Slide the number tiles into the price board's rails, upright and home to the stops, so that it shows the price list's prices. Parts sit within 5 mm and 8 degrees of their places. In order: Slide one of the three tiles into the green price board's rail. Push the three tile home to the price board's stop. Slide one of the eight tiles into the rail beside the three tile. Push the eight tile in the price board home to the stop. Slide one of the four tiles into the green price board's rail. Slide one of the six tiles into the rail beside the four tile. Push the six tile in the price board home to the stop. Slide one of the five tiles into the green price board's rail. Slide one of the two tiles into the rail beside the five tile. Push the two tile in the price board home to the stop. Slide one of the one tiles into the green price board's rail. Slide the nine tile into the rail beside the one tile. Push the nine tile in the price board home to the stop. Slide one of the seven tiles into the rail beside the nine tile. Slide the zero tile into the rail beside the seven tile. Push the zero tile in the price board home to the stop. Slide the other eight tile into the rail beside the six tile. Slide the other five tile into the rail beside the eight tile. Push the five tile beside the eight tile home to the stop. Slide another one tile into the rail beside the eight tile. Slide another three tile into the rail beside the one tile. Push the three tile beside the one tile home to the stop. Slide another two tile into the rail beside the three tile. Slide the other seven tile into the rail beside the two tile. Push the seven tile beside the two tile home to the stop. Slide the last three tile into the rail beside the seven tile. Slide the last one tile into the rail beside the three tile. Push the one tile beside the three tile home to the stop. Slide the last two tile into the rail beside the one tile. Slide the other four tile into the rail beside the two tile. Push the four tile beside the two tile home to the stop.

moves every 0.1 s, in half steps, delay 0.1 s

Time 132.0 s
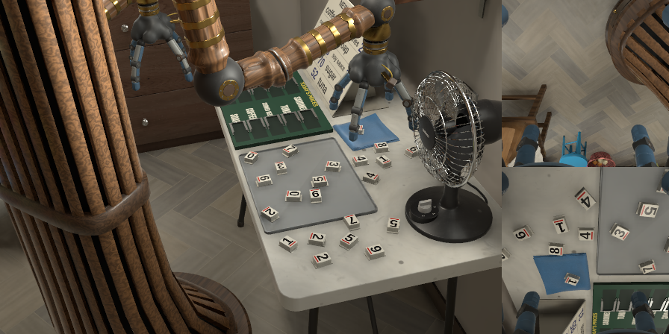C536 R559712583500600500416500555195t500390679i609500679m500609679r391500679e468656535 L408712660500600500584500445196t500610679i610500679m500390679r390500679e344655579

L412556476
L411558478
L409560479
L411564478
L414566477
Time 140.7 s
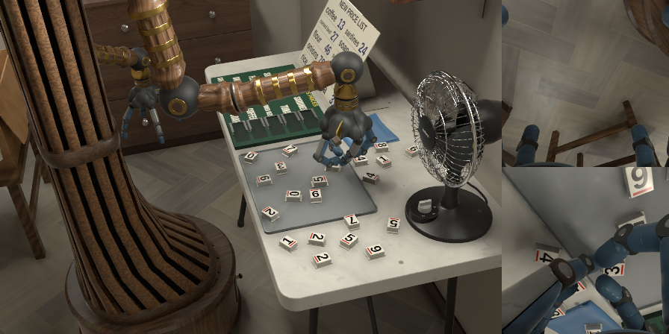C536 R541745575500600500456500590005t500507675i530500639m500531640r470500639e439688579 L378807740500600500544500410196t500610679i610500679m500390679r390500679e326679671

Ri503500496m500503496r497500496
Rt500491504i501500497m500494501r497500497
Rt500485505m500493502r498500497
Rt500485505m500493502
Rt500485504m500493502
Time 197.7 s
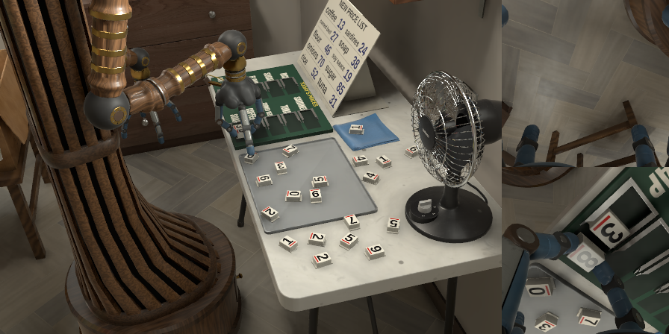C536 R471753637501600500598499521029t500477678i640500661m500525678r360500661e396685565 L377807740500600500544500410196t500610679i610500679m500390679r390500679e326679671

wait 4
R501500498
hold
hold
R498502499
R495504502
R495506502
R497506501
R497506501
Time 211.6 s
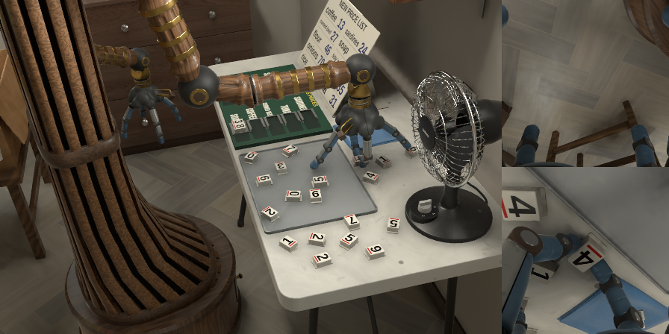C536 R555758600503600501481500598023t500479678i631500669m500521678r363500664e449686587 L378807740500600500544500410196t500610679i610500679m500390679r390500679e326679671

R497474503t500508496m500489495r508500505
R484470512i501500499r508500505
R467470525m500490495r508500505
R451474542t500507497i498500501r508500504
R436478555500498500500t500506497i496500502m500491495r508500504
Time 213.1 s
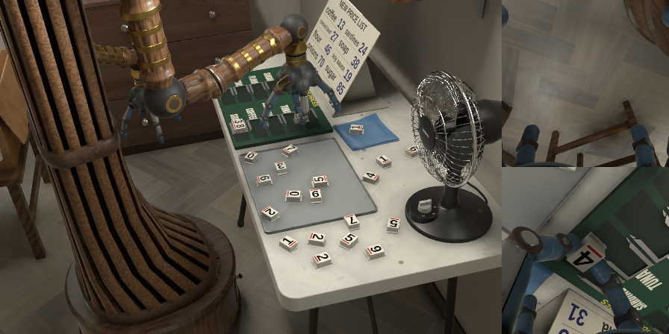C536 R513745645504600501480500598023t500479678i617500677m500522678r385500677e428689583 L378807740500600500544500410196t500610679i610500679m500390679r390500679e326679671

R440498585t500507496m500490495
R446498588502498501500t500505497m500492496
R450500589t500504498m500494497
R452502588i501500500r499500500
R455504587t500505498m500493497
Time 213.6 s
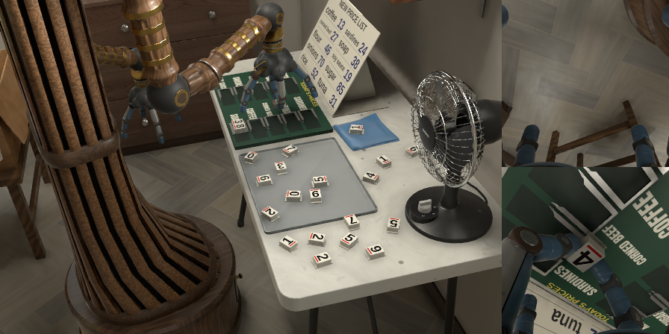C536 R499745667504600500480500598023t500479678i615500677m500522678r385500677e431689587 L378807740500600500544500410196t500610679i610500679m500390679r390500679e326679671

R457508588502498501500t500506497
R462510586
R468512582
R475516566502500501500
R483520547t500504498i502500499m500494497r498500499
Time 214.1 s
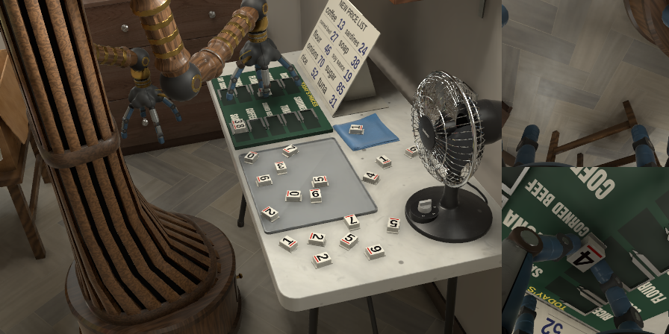C536 R488748692504600500479501598023t500479678i616500677m500522678r384500677e438687599 L378807741500600500544500410196t500610679i610500679m500390679r390500679e326679671

R493518525i503500499r497500498
R498514505i504500498r496500498
R501508498i504500498r496500498
hold
Ri501500500m500493497r499500500
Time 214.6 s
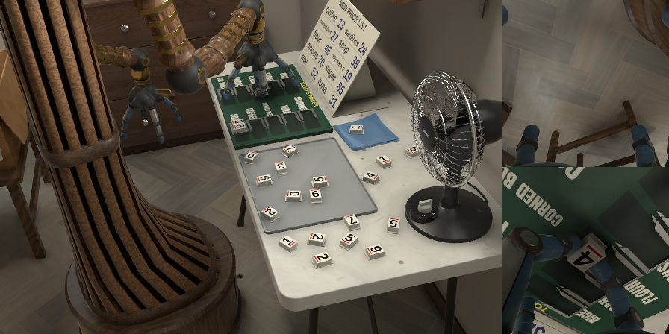C536 R486753699503600501479500598024t500479678i620500675m500523678r380500675e440686604 L378807740500600500544500410196t500610679i610500679m500390679r390500679e326679671

R499498497
Rt500505498i498500501r502500501
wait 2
R499498497
Rt500503498i503500498m500495498r497500498
Rt500502499i506500497m500496499r494500497
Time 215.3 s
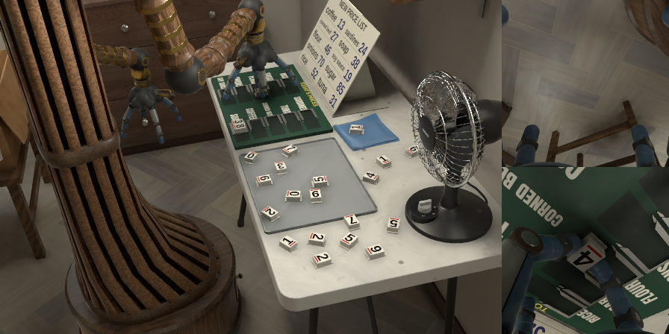C536 R485753699503600501479500598024t500479678i619500675m500523679r381500675e440686603 L378807741500600500544500410196t500610679i610500679m500390679r390500679e326679671

Ri508500496m500497499r492500496
Rt500502499i509500495r491500495
Ri506500495r494500495
Ri506500495r494500495
Ri506500494r494500494
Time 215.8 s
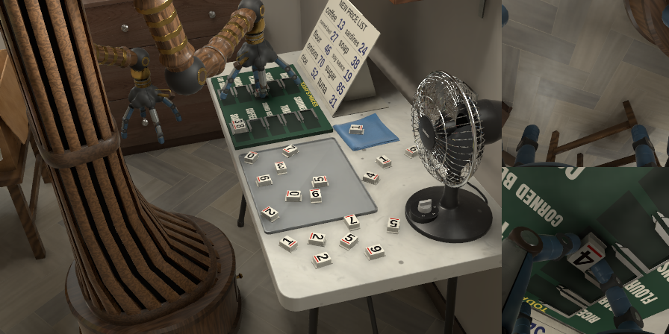C536 R485753699503600501479500598025t500479679i629500669m500523679r371500669e440686603 L378807741500600500544500410196t500610679i610500679m500390679r390500679e326679671

Ri510500492r490500492
hold
hold
hold
hold
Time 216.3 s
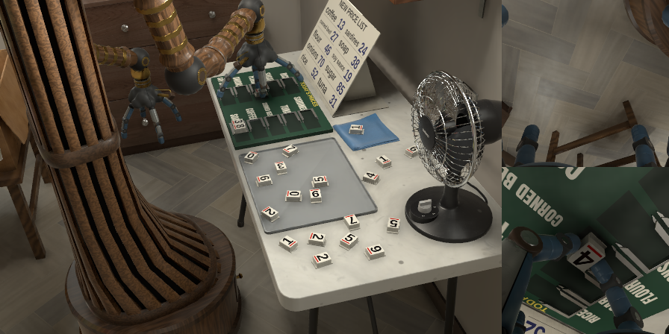C536 R485753699503600501479500598025t500479679i639500661m500523679r361500661e440686603 L378807741500600500544500410196t500610679i610500679m500390679r390500679e326679671

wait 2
R499502497
R499504497
R498506499
R497508501
R498504505
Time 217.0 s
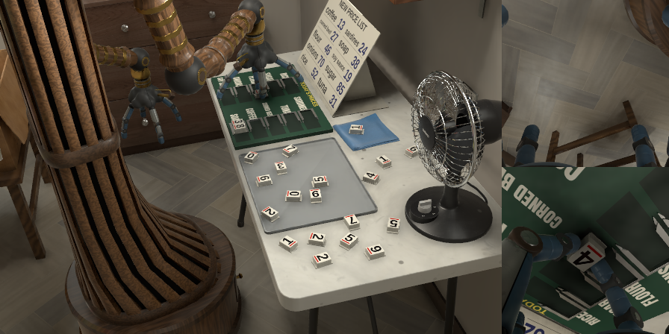C536 R485754699503600501479500598025t500479679i640500661m500523679r360500661e440686603 L378807741500600500544500410196t500610679i610500679m500390679r390500679e326679671

R497500512
R495498515
R495498517
R495498517
R495498517
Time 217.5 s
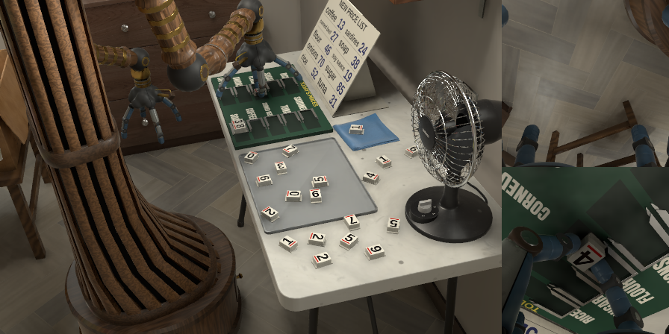C536 R484754704503600501479500598025t500478679i640500661m500523679r360500661e442685607 L378807741500600500544500410196t500610679i610500679m500390679r390500679e326679671

R496498518
R496500520
R496500520
R496500520
hold
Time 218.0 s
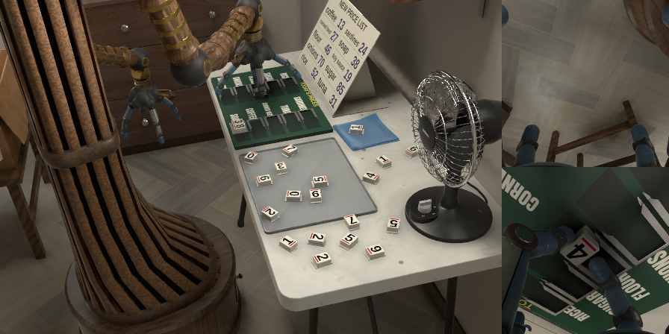C536 R484754707503600499479501598033t500468682i640500661m500520678r360500661e444683610 L378807740500600500544500410196t500610679i610500679m500390679r390500679e326679671

hold
hold
R499500502t500508496i503500499m500506501r497500499
R499500497t500506495m500508501
R500500489t500507495
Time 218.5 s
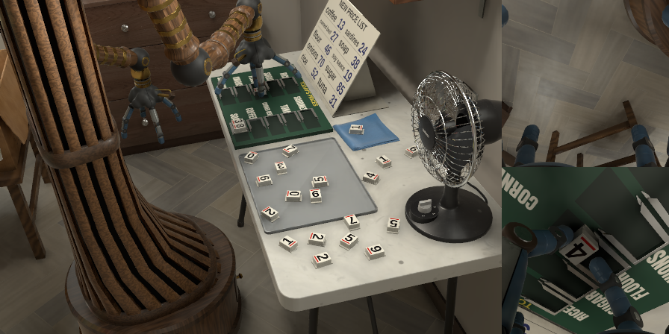C536 R484754707503600500479501598036t500468681i642500660m500524678r358500660e443683610 L378807740500600500544500410196t500610679i610500679m500390679r390500679e326679671

R503498484t500507495i502500499r498500499
R504498480t500502499i503500498r497500498
R501498483t500498501
R500500489
hold
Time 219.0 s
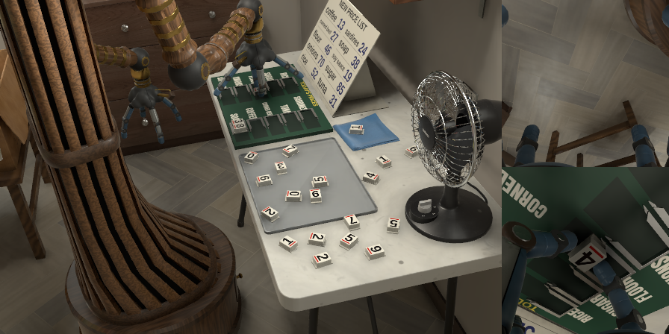C536 R484754704503600501479500598035t500473678i646500658m500528679r354500658e442685607 L377807741500600500544500410196t500610679i610500679m500390679r390500679e326679671

hold
R498498499
R498498499
R498498504
R498498510
R496498514
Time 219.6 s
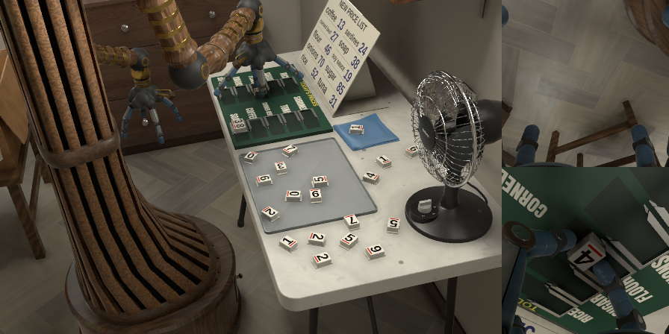C536 R484754705503600501479500598036t500472678i646500658m500528679r354500658e442684607 L378807741500600500544500410196t500610679i610500679m500390679r390500679e326679671

R494498513
R494498513
R496498514
R496498514
R495500511
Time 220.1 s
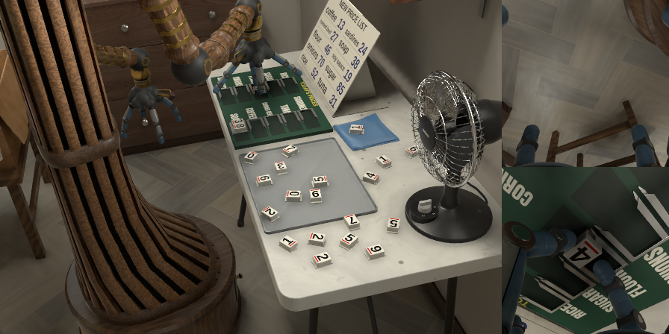C536 R483754709503600501479500598036t500472678i646500658m500528679r354500658e444683611 L378807741500600500544500410196t500610679i610500679m500390679r390500679e326679671

hold
R500498500
hold
hold
R500490496t500497500m500503500
R500482496t500496500m500504500
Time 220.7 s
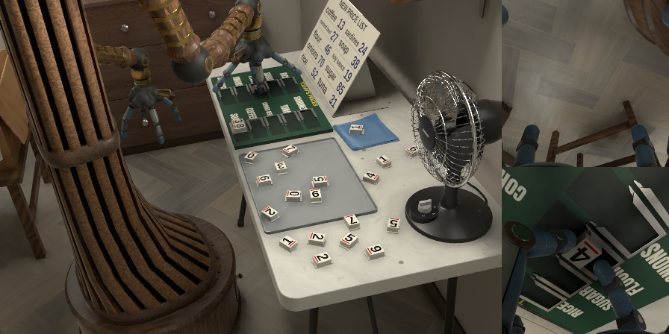C536 R483754710503600501479500598036t500472678i646500658m500528679r354500658e444683612 L378807740500600500544500410196t500610679i610500679m500390679r390500679e326679671

R501476494
R500474491
R503474484500504500500
R508476473500508500500
R517478453500512500500
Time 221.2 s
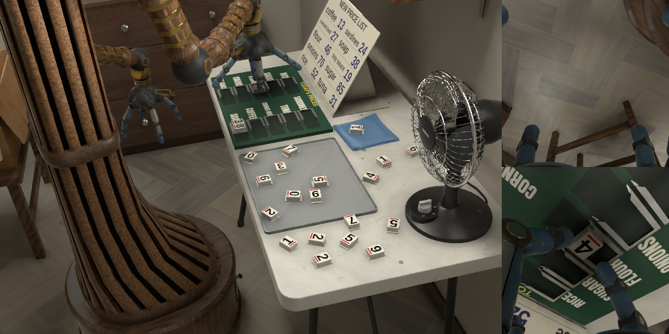C536 R484748708504600501481500598044t500468678i646500658m500532679r354500658e443684609 L377807741500600500544500410196t500610679i610500679m500390679r390500679e326679671

R524482432499518502500
R532486418499524502500
R541488411500528500500
R550490411500528500500
R554492412499528502500
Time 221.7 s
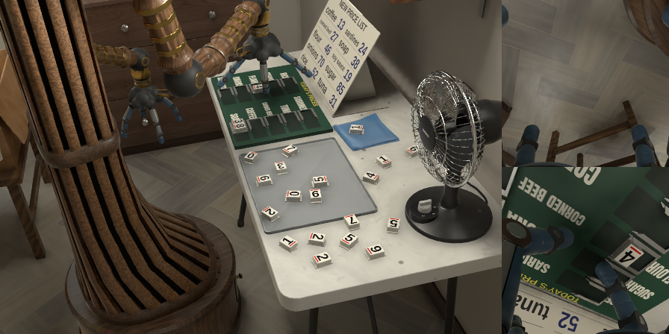C536 R491744690503600501499499600044t500468678i646500658m500532679r354500658e439687599 L377807740500600500544500410196t500610679i610500679m500390679r390500679e326679671

R558498414499526502500
R560502415500526500500
R565500417500526500500
R568498421498526499500
R571496424498524499500
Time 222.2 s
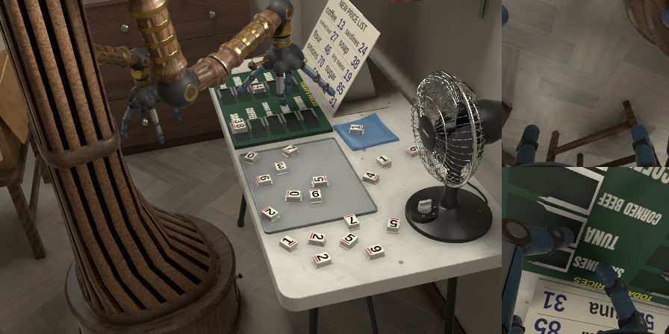C536 R510743665502600501527498596044t500468678i646500658m500532679r354500658e436688590 L378807740500600500544500410196t500610679i610500679m500390679r390500679e326679671

R572498427499524502500
R574500428499524502500
R575502428498522499500
R578504432498522499500
R581504435500522500500
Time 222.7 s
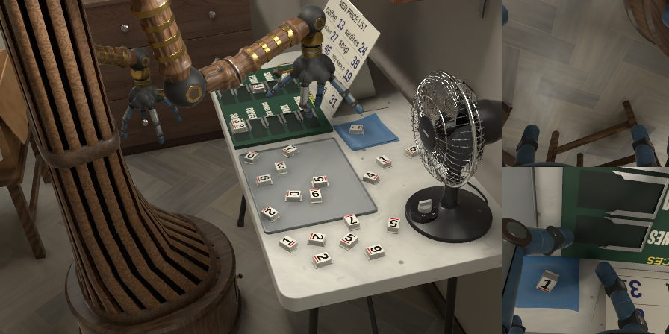C536 R531743645501600501548499588044t500468678i646500658m500532679r354500658e443687591 L378807740500600500544500410196t500610679i610500679m500390679r390500679e326679671

R582504438501522498500
R583504441499520497500
R586504444498520499500
R587506447500520500500
R588506449501520498500
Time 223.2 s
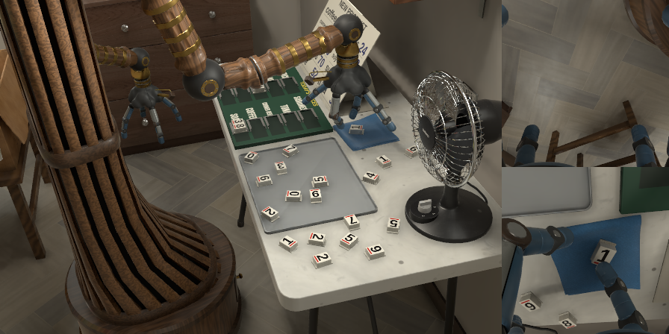C536 R552745630500600500563500577044t500468678i646500658m500532679r354500658e455684594 L378807740500600500544500410196t500610679i610500679m500390679r390500679e326679671

R588506449499520497500
R589508452499518497500
R587510451498518499500
R586510453498518499500e578458512
R584512458499516497500
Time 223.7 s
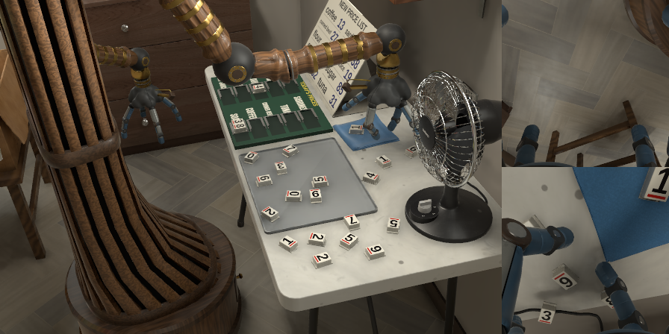C536 R579748615499600500578501563044t500468678i646500658m500532679r354500658e480673597 L378807740500600500544500410196t500610679i610500679m500390679r390500679e326679671

R570512465499514497500
R553512473499510497500
R533512484500506496500
R514512493
R503506497499502497500
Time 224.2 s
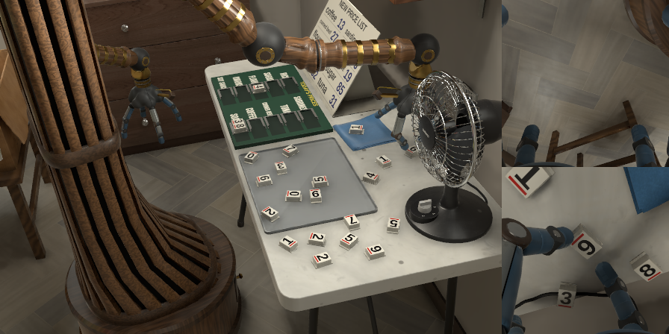C536 R595753607499600501584500555044t500468678i646500658m500532679r354500658e493665597 L378807740500600500544500410196t500610679i610500679m500390679r390500679e326679671

hold
hold
hold
hold
hold
R497498501
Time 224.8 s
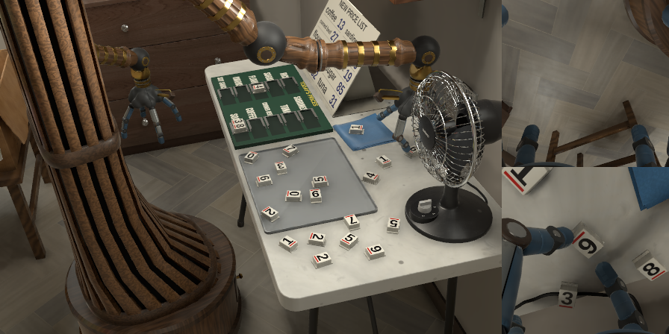C536 R595753607500600500584500554044t500468678i646500658m500532679r354500658e493665597 L378807740500600500544500410196t500610679i610500679m500390679r390500679e326679671

hold
hold
hold
R498502499
R497506501500498500500
R496510500
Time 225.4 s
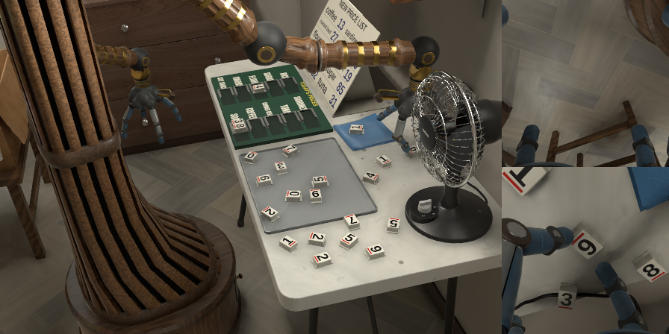C536 R595754607500600500584500555044t500468678i646500658m500532679r354500658e493665597 L378807740500600500544500410196t500610679i610500679m500390679r390500679e326679671

R496510498
R496512498
R496512500500498500500
R496510500
R496508500
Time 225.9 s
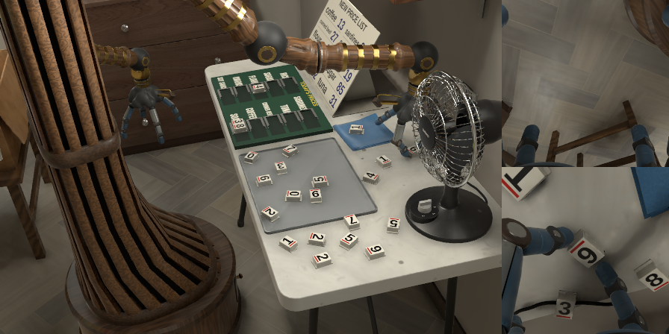C536 R594758608500600500583500556044t500468678i646500658m500532679r354500658e493664597 L378807740500600500544500410196t500610679i610500679m500390679r390500679e326679671

hold
hold
hold
Rt500504501m500495500
hold
Rt500504500m500495500
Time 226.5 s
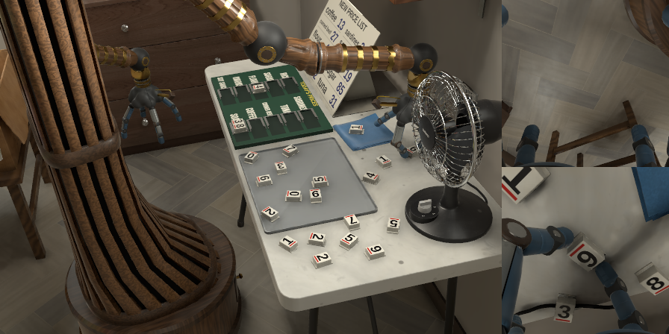C536 R594759608500600500583500556043t500469679i646500658m500531679r354500658e493664596 L378807740500600500544500410196t500610679i610500679m500390679r390500679e326679671

Rt500504498i499500501m500494498r501500501
R498494499t500510495i494500505m500485493r506500505
R498486499t500501500i500499500m500499500r500500499
R498478499t500502500i501500499m500497499r500500499
R498474499t500506497i497500502m500491496r503500502
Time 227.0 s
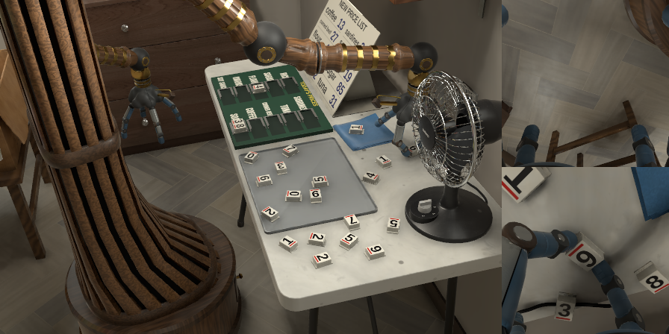C536 R594757608500600500583500556032t500474678i643500660m500525678r358500661e493665596 L378807740500600500544500410196t500610679i610500679m500390679r390500679e326679671

R487474505t500510495i492500506m500485493r505500504
R469474515t500507496m500489494r507500506
R450476524500502500500t500506497i492500506m500490495r508500506
R433478534500506500500i492500505m500491496r508500506
R419482541500506500500t500507497i492500505m500490496r508500505
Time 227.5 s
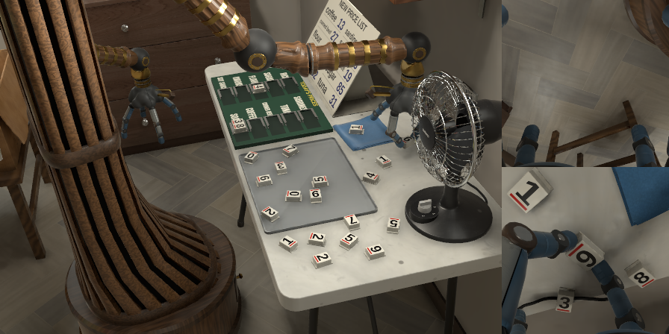C536 R586750611501600500584499555031t500474678i635500666m500525678r364500665e481673598 L378807740500600500544500410196t500610679i610500679m500390679r390500679e326679671

R410488545499506502500t500509496i492500505m500488495r508500505
R408492549501506503500t500508496i492500505r508500505
R407492551501506503500t500507497i492500505m500489495r508500505
R410490550501506503500t500506498i491500504m500491496r508500504
R412492551501508503500t500505498i491500504m500492496r508500504
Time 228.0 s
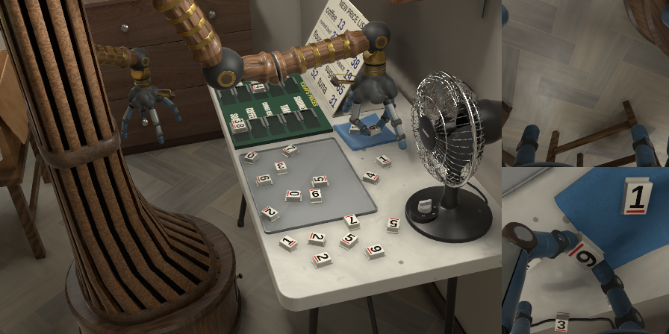C536 R562747625501600500587499550031t500474678i623500673m500525678r376500673e459683596 L378807740500600500544500410196t500610679i610500679m500390679r390500679e326679671

R412494555501508503500t500505498i495500503m500493497r506500503
R412496560501506503500t500503498i501500500m500495498r501500501
R414496560499506502500t500502499i506500497m500497499r495500498
R419498560500508500500i510500495m500498499r490500495
R418498562502508501500t500502499i512500494r489500494
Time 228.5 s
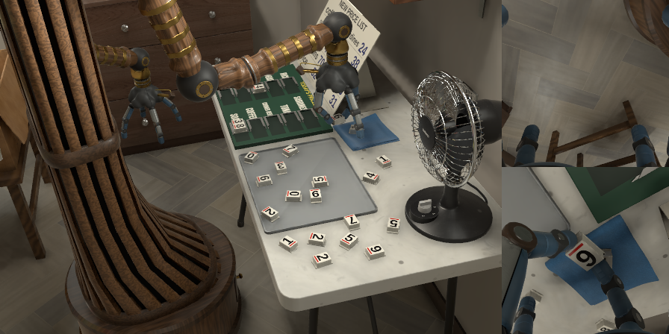C536 R541745639501600500590499544032t500473678i619500675m500525679r381500675e447686594 L378807740500600500544500410196t500610679i610500679m500390679r390500679e326679671

R416496566501508503500i510500494r490500494
R417494568501506503500i507500495r492500495
R422496568502506501500t500503499m500496498r496500497
R425500570502508501500t500504498i501500500m500494497r501500500
R427500575501508503500i496500503r504500503
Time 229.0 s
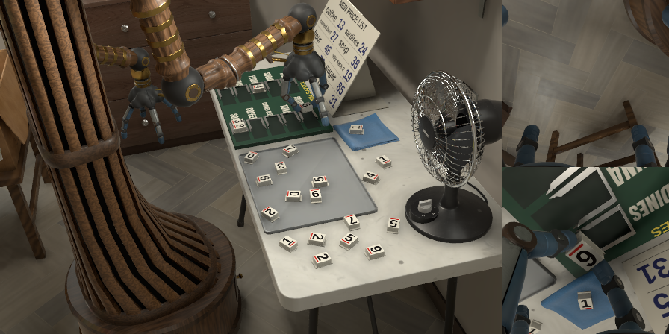C536 R516744659501600500593499536032t500473678i633500667m500526679r367500667e437688592 L378807740500600500544500410196t500610679i610500679m500390679r390500679e326679671

R429500576501508503500i493500504r506500504
R433502577502508501500t500505498i495500503m500492497r507500504
R435504578502508501500t500507497i493500504m500491496r507500504
R439504578502508501500i492500504m500490496r508500504
R446506577502508501500t500506497i492500504m500491496r508500504
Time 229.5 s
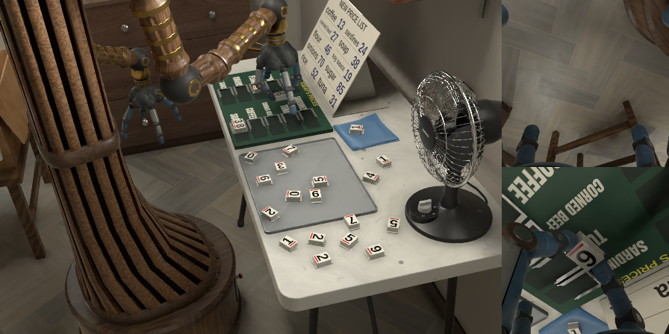C536 R499745679501600500596500529031t500474678i627500672m500525678r375500672e437688596 L378807741500600500544500410196t500610679i610500679m500390679r390500679e326679671

R453510577502508501500t500505498i493500503m500492497
R458514569502508501500m500493497
R468518553502506501500t500504498i499500500m500494497r499500500
R480520530t500503499i503500499m500495498r497500499
R491518511t500502499i507500497m500496498r493500497
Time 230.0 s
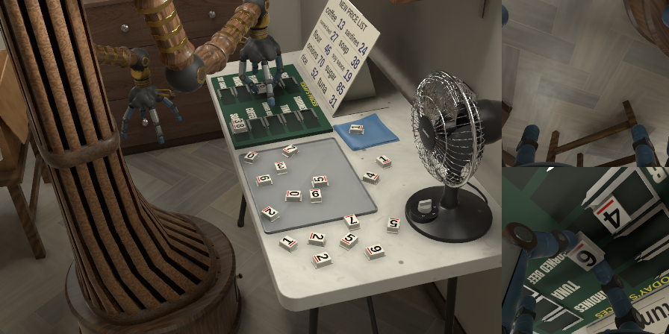C536 R487749699500600499598500522031t500474678i617500676m500525679r382500676e440685606 L378807741500600500544500410196t500610679i610500679m500390679r390500679e326679671

R497512501i509500496m500497498r492500496
Rt500502499i509500495m500498499r491500495
Ri509500495r492500495
Rt500504498i505500497m500494497
Rt500506497i497500501m500492496r502500501
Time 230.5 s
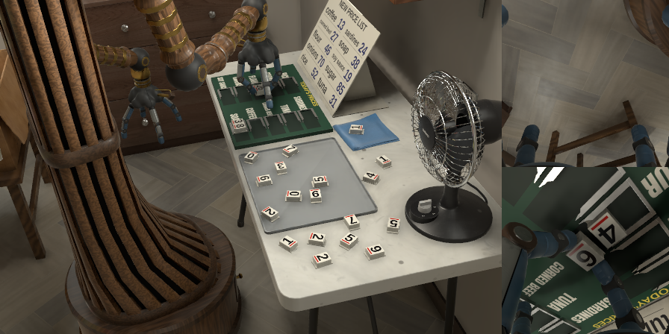C536 R486752701500600500598500522033t500473679i629500670m500526679r371500671e440685607 L377807740500600500544500410196t500610679i610500679m500390679r390500679e326679671

Ri495500503r506500503
Rt500507497i493500504m500490496r508500504
R500498496t500508496i492500505m500488494r508500504
Rt500509496m500487494r508500504
Ri494500503r507500503
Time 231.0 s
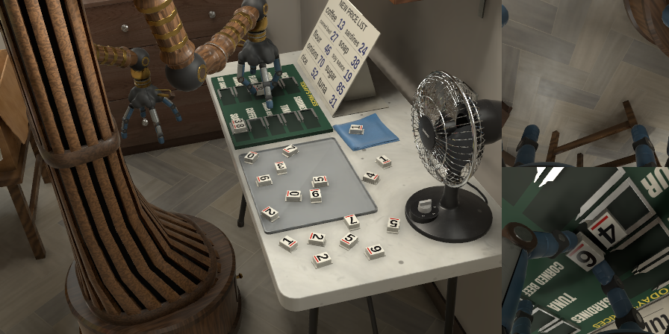C536 R486752701500600500598500522031t500474678i622500674m500525678r378500674e440685607 L378807741500600500544500410196t500610679i610500679m500390679r390500679e326679671

Rt500508497m500488495r505500502
hold
Ri507500495r490500494
Ri509500494r487500492
Ri510500493r486500492
